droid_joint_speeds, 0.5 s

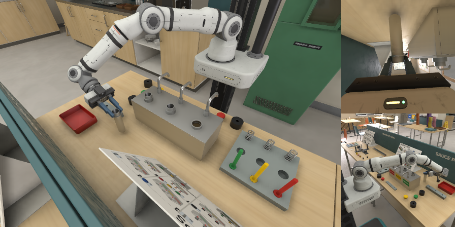R joints 28 74 49 52 96 46, 696 -144 127, -1 89 -45, -100 -2 -1, 31. Torso joints 580. Base. Camera 903 322 556, -55 -46 -70, -63 78 -2

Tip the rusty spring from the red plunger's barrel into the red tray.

[0.00, -0.14, 0.05, -0.03, 0.02, 0.06, 1.00, 0.000, 0.000, 0.000, 0.000]
